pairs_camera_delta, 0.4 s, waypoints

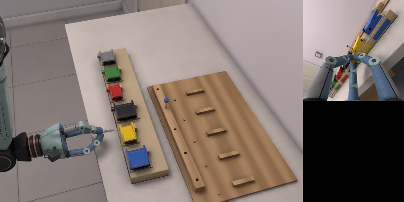R -144 87 937, 97 -19 18, 0 68 73, 1, tips 0 -9 145, 7 4 145, -9 4 145. Base. Camera 794, 0 -69 -73

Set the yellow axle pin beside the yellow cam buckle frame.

position x=+3 y=+5 z=+7 rotation rx=+0.0 ry=-0.1 rz=+0.1 grip=-1 thumb thumb_x=+0 thumb_y=+10 thumb_z=-5 index index_x=-13 index_y=-6 index_z=-8 middle middle_x=+14 middle_y=-8 middle_z=-9 | base forward=+0 left=+0 turn_left=+0.0
